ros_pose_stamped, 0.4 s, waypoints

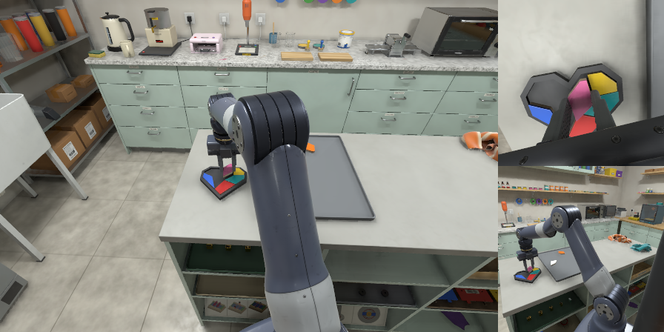R 602 -12 50, 0 0 -100, -29 -96 0, 30. Base. Head -20 42. Camera 20 125 590, 70 -26 -67, -34 -94 0
pose: {position: {x: 0.6020, y: -0.0122, z: 0.0497}, orientation: {x: 0.990, y: -0.144, z: 0.000, w: 0.002}}
gripper: {position: 0.0297}
base: {forward: 0.0000, left: 0.0000, turn_left: 0.000}
head: {pan: -0.350, tilt: 0.732}

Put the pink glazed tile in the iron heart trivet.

pose: {position: {x: 0.6027, y: -0.0130, z: 0.0440}, orientation: {x: 0.990, y: -0.139, z: 0.000, w: 0.002}}
gripper: {position: 0.0186}
base: {forward: 0.0001, left: -0.0003, turn_left: 0.000}
head: {pan: -0.352, tilt: 0.731}
